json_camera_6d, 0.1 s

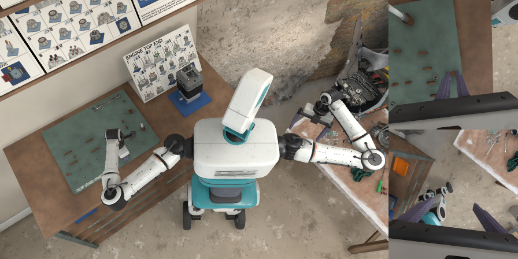R 545 16 1443, -12 60 79, 87 44 -20, 128. L -367 143 1536, -2 45 89, 57 74 -36, 17. Base. Camera 1465, 2 -45 -89
{"right": {"position": [0.545, 0.016, 1.443], "rotation": [0.473, -0.669, 0.574, 0.873, 0.442, -0.204], "gripper": 0.128}, "left": {"position": [-0.367, 0.143, 1.536], "rotation": [0.818, -0.506, 0.273, 0.575, 0.736, -0.358], "gripper": 0.017}, "base": [0.000, 0.000, 0.000]}

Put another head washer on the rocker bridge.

{"right": {"position": [0.545, 0.015, 1.443], "rotation": [0.473, -0.669, 0.574, 0.873, 0.442, -0.204], "gripper": 0.128}, "left": {"position": [-0.366, 0.137, 1.523], "rotation": [0.818, -0.506, 0.274, 0.575, 0.736, -0.358], "gripper": 0.000}, "base": [0.000, 0.000, 0.000]}
